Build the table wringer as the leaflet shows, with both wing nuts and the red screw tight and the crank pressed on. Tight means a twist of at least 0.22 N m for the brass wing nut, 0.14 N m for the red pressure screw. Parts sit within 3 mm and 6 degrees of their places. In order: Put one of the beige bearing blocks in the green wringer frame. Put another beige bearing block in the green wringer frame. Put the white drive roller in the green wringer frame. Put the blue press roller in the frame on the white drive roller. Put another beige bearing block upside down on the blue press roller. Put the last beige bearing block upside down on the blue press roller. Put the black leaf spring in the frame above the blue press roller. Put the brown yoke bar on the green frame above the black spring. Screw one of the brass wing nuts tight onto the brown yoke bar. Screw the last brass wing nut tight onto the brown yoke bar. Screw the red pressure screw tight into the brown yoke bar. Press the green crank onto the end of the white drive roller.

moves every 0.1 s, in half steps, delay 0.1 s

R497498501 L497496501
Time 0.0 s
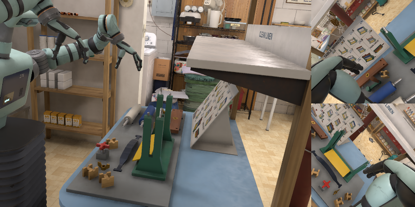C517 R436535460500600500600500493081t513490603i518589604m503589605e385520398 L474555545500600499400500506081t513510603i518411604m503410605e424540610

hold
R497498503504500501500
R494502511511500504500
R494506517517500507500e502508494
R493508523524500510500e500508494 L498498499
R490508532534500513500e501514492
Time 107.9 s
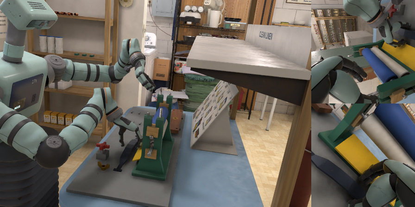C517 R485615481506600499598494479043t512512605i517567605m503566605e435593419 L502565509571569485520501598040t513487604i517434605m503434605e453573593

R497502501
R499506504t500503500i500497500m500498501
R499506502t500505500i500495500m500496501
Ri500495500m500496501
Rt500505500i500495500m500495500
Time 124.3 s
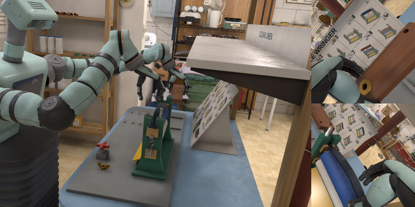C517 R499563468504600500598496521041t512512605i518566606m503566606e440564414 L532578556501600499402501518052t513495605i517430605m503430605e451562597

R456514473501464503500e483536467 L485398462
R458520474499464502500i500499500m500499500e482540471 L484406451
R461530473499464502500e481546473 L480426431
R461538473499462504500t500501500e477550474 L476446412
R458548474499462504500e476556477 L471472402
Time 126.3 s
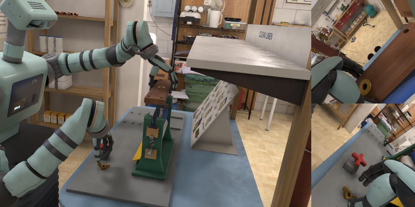C517 R466609448501600501530499595038t513514605i518564606m503564606e412609396 L510557474501600499402501517052t512495605i517431605m503430605e461542543

L497496503
hold
R499496502 L496494505
R499496504
L496496505
hold
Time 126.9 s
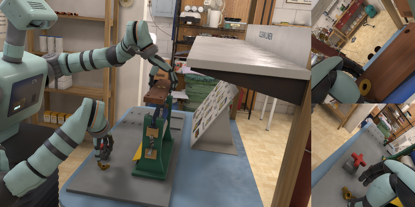C517 R466609448501600500530499595038t513514605i518564606m503564606e412609396 L510557475501600499402501518052t512495604i517431605m503430605e461542544

hold
Lt502472496
L499498502
L502502501500498500500
L502506501503498499500
L501506503503498499500
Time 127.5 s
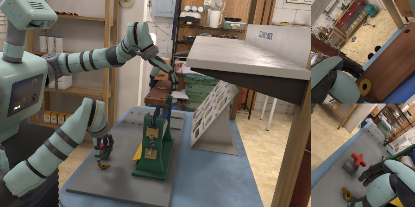C517 R466609448501600500530499595038t513514605i518564606m503564606e412609396 L510558475501600500401501517052t512495604i517431605m503430605e461542543

L499504502
hold
hold
hold
L495502503501500498500t503472496
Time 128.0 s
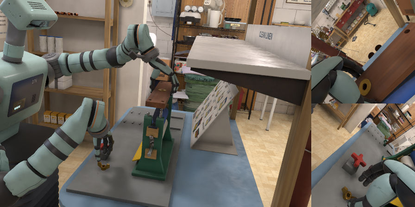C517 R466609448501600501530499595038t513514605i518564606m503564606e412609396 L511560475501600500401501516052t512495604i517431605m503430605e461543543

L495508503503500499500
L495508503
L497506503
L497508503
hold
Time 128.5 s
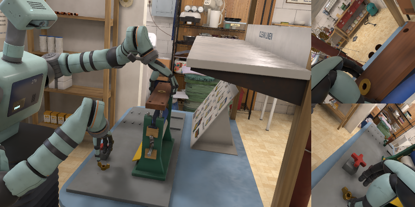C517 R466608448501600500530499595038t513514605i518564606m503564606e412609396 L510561475502600501401502516052t513495604i517431605m503430605e461544543

hold
L499500504
L499494504
L499488502
L499484502
hold
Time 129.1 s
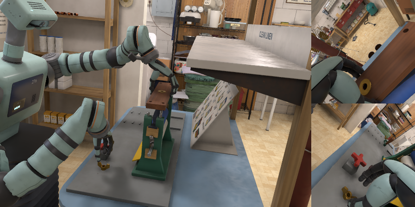C517 R466609448501600501530499595038t513514605i518564606m503564606e412609396 L511561475501600502401501516052t513495604i518431605m503430605e461543543

L495492503
hold
L497496503
hold
L497498503498504499500
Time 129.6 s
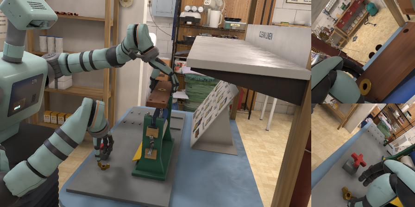C517 R466609448501600500530499595038t513514605i518564606m503564606e412609396 L511560475501600502401501516052t513495604i517431605m503430605e461543543

L495500503498506499500
hold
hold
hold
L497500503
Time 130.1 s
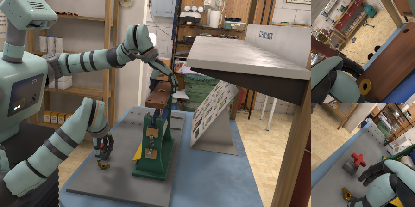C517 R466609448501600501530499595038t513514605i518564606m503564606e412609396 L511560475502600501402501519052t513495604i517431605m503430605e461544544

L497506503501500503500
L497506501
L497504501500500500500
hold
L497498503
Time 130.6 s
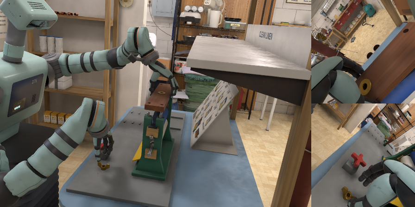C517 R466609448501600501530499595038t513514605i518564606m503564606e412609396 L511562475501600501402500519052t513495604i517431605m503430605e461545544

hold
hold
L497504503
L497514503
L499518504
L497518501t500472496
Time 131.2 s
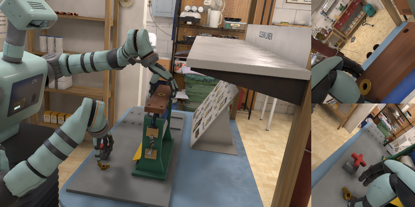C517 R466609448501600501530499595038t513514605i518564606m503564606e412609396 L511565475501600501402501519052t513495604i517431605m503430605e462546545

L497514501
L497510503t500478498i500514498m501508499
Lt500493500i500505500m500503500
Lt500501500i500499500m500499500
Lt500501500i500499500m500499500
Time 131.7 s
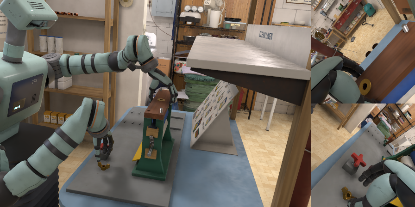C517 R466609448501600500530499595038t513514605i518564606m503564606e412609396 L511569475501600501402501519053t513496604i518430605m504430605e462548546

Lt500501500i500498500m500498500
R499496502 L497498501t500502500i500498500m500498500
Lt500505500i500493500m500494500
Lt500509500i500489500m500489500
Lt500506500i500490500m500490500
Lt500502500
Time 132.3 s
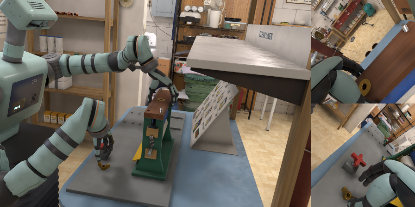C517 R467609448501600501530499595038t513514605i518564606m503564606e412609396 L511569475501600501402500519068t513503605i518422606m503423605e462548546

hold
hold
R501516503 L497472501
R503532503 L499446502
R502532501 L497438501
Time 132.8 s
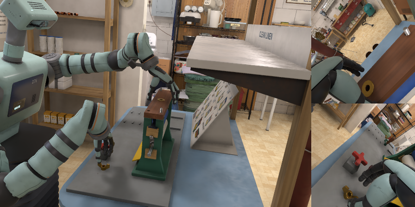C517 R467611448501600501530499595038t513514605i518564606m503564606e412610397 L511565475501600501402500519076t513505605i518416605m503417605e462547545

R500526500 L494444500
R499522502e492520518 L494466500
R499520502e494518517
R499510502e499510510
hold
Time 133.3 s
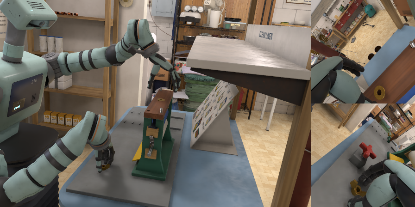C517 R467619448501600501530499595037t513514605i518564606m503564606e408616400 L510556475501600501402500519076t513505605i518416605m503417605e460541542

hold
Rt500504500i500496500m500496500
Rt500506500i500493500m500494500
Rt500506500i500493500m500494500
Rt500506499i500493499m500494499
Rt500506499i500493499m500494499
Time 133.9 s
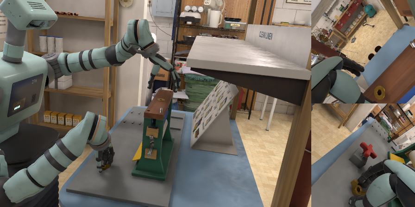C517 R467619448501600500530499595027t513519605i518558606m503559606e408617401 L510556475501600501402501519076t513505605i518416605m503417605e460541542

Rt500505500i500494500m500494500
Rt500504500i500496500
Rt500503500i500495500m500495500
Rt500505500i500498500m500495500
Rt499500500i500499500m500495500
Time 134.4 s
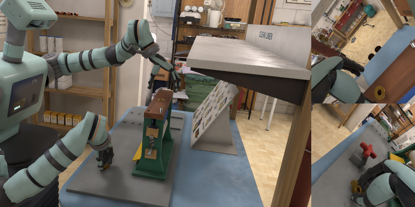C517 R468619448501600500530499595014t513525605i518551606m503551605e408617401 L510556475501600501402501519076t513505605i518416605m503417605e460541542

R497496501m500495500
R499482502t500505499i499496499m500499499
R499466502t501511497i499493498m500499499
R497458501499500502500t501514496i499492497m501497498
R497460501
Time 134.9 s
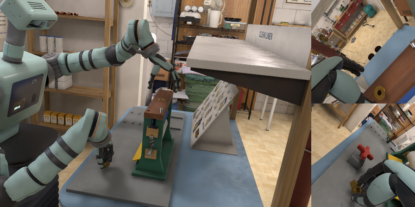C517 R468615448501600500530499595011t512526605i518550606m503547605e410614399 L511556475501600501402500519076t513505605i518416605m503417605e460541542

R499474504i500491497
hold
hold
R497496501
R500492500 L498496508500498500500t500497500i500502500m500503500
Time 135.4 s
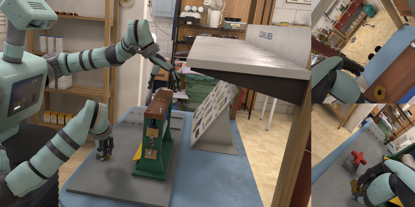C517 R468610448500600500530500595009t512527604i519550606m504547605e412610397 L510556475501600501402500519076t513505605i518416605m503417605e460541542

R508468501501502498500e518484504 L501496536500492500500t500497501m500501500
R518442502501504498500e533462502 L505498569498486499500t500492501i500505501m500503500
R528424503500504500500e544442500 L507500595498482499500t499496500i500503500m500504500
R535414503500506500500e548432501 L507504607500478500500t499499499i500503500m500505500
R534408498500506500500t502512497e546426500 L507510609499476502500t500500499i500502499m500505500
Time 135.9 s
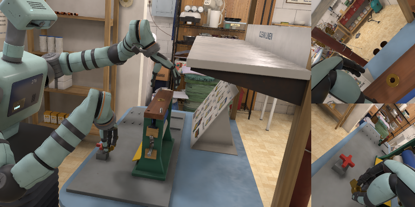C517 R472600448500600501532499595009t512527604i519550606m504547605e418602396 L512557488501600501400501509066t513499606i518421606m503420605e461541554

R531406495500506500500t503513496i498490496m500496498e543422503 L507516607499478502500t500498499i500503499m500505500
R533406496t503515496i498489496e539424510 L506526605502478501500t500496500i500504500m500505500
R535406497501506498500t503515495i499488495e537422516 L507534603502478501500t500495500i500505500m500504500
R537408497499506497500e534424519 L505540601499478502500t500498500i500502500m500501500
R539412496499506497500e532424525 L506544599499478502500t500494500i500504500m500501500
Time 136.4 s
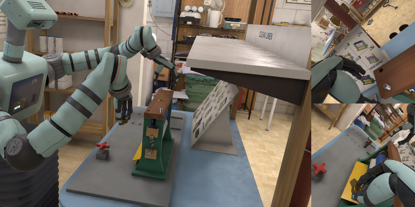C517 R481577447500600501536499593008t513527605i518550606m504546605e430580397 L515562514502600501401502490058t513497604i518425605m503427605e459545576

R552422494501510498500e530428537 L507546597500478500500t500498500i500502500m500502500
R567434494501512498500e531430552 L505546596500480500500m500501500
R580454492499512497500e531438567 L505548596500480500500t500494500i500505500m500503500
R583474491499512497500 L505548596499478502500t500496500i500504500m500504500
R564502496499510497500 L507546595499480502500t500496500m500502500
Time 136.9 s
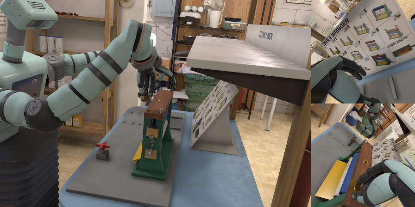C517 R500555445500600501545500589008t513527605i519550605m504546605e438559409 L517577544501600500405501468049t513492605i518430605m503429605e451552595

R540522498499508497500 L508546593502480501500t500499500i500502500m500502500
R518520497 L508546593503480499500t500498500i500502500
L508544593501480498500t500493499i500505499m500503499
L505544594500478500500t500499500i500501500m500501500
R496498499 L503544594500478500500t500495500i500504500m500503500
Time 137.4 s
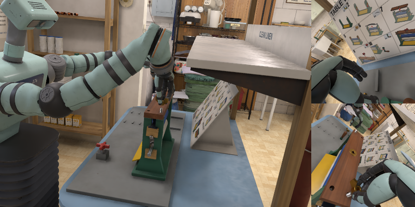C517 R510558444500600500550500587008t513528605i519550605m504546605e441555416 L521591571501600500413501450040t513486604i517435605m503433605e442557607

L504544592500480500500t500501500i500500501m500502500
L506544586500482500500t500497500i500502500m500501500
L503548562501486498500t500501500i500499500m500501500
L502548534501492498500
L498528512
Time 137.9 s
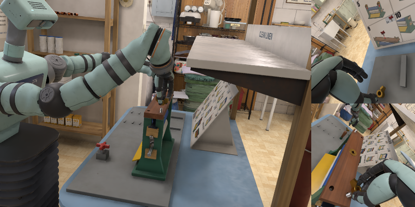C517 R510558444500600500550500587008t513528605i519550605m504546605e441555416 L523605595501600499424500435034t513483604i517437605m503435605e436560613

L497506501
Rm500498499
hold
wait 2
R495498496
L497494495
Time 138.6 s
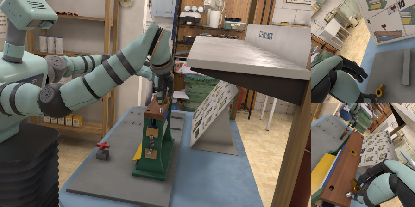C517 R510558444500600500550500587008t513528605i519550605m504546605e441555416 L523610597501600499425500434036t513484604i517436605m504436605e436562613

R493496496
L499496497
hold
hold
L494514498
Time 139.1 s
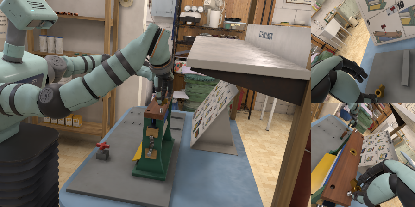C517 R510558444500600500550500587008t513528605i519550605m504546605e441555416 L523609596501600499425500434036t513485604i517436605m504436605e436562613

L494532500502498501500
R496498499 L496532501
L497526501
L496522501
L496518499
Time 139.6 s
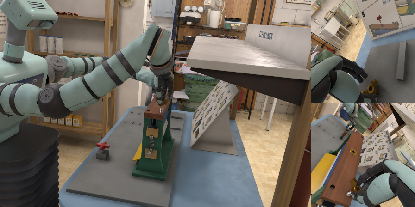C517 R510558444500600500550500587008t513528605i519550605m504546605e441555416 L523618597500600500425500434036t513485604i517436605m504436605e436565613

hold
L498500499
hold
Lt500495500i500505500m500505500
hold
Rt503516495i498487495m500499500 Li500505500m500505500
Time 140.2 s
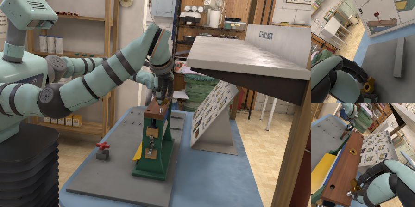C517 R510558444500600500550500587008t513528605i519550605m504546605e441555416 L523620597501600500425500434034t513484604i517437605m504437605e437566613

Lt500496500i500505500m500505500
Lt500496500i500505500m500505500
Lt500496500i500505500m500505500
Lt500496500i500505500m500505500
Lt500496500i500505500m500505500
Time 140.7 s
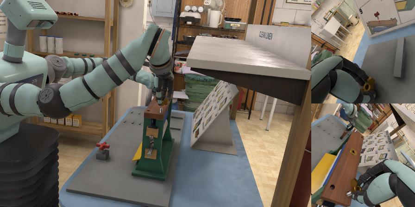C517 R510558444500600500550500587008t513528605i519550606m504547605e441555416 L523620597501600500425500434019t513477605i517445605m504445605e437566613

Lt500496500i500505500m500505500
Lt500495500i500506500m500505500
Lt499500500i500501500m500505500
Lt500495498i500503498m500501499
Lt501489496i500506497m500502498
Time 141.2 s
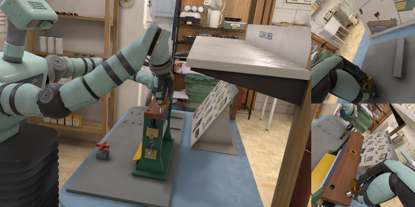C517 R510558444500600500550500587008t513528605i519550606m504547605e441555416 L523620597501600500425500434011t513475605i518450606m503451606e437566613

Lt501485495i500508497m500502498
L497488497m500504498
L497472497i499508497
L496460499i499509497
L496456499m501505498
